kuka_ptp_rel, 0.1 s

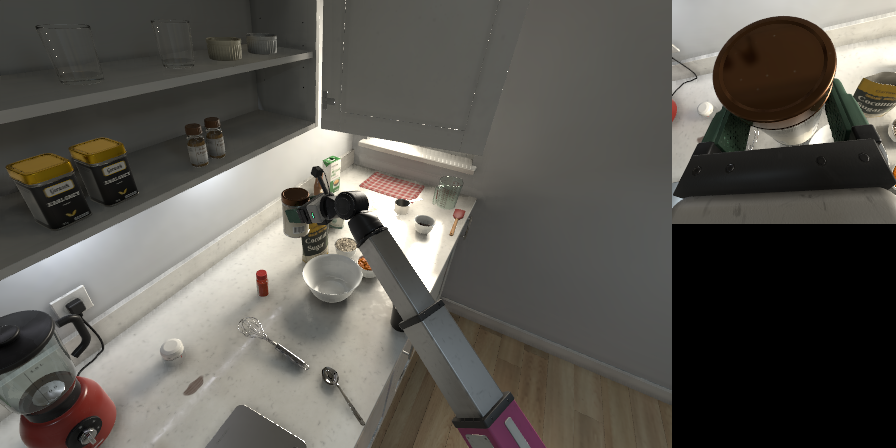R joints 22 120 211 190 22 -58 -21, 860 -310 408, 91 -3 -41, -3 -100 0, 77. Camera 364 374 941, 40 -72 -57, -86 -51 4

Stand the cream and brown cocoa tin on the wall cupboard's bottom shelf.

PTP_REL {A1 0.71, A2 0.76, A3 9.4, A4 9.5, A5 1.54, A6 -1.45, A7 -1.24}
GRIP(66.9)
